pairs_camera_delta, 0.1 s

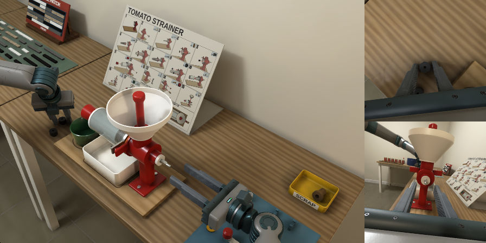R -2 142 963, -76 -44 49, 65 -48 58, 46. L -441 -4 1336, -8 46 88, 99 -8 13, 39. Base. Camera 888, 2 -76 -65

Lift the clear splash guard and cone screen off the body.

R: position x=+0 y=+0 z=+0 rotation rx=+0.1 ry=+0.0 rz=+0.0 | L: position x=+4 y=-26 z=-30 rotation rx=-1.6 ry=-0.1 rz=-1.4 grip=+4 | base forward=+0 left=+0 turn_left=+0.0
